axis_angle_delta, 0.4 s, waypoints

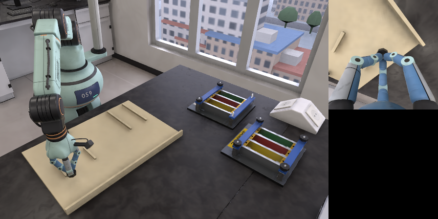R 549 -369 80, 1 2 -100, 17 -98 -2, 4, tips 0 -10 145, 9 4 145, -9 4 145. Base. Camera 1169 -585 733, -55 61 -58, 74 67 0

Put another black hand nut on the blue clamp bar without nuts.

position: -2.4 6.9 3.4; rotation: 0.98 0.11 -0.17 17.8; gripper: 0.0; thumb: 0.0 0.6 -0.3; index: -1.1 -0.5 -0.6; middle: 1.0 -0.5 -0.6
base: 0.0 0.0 0.0
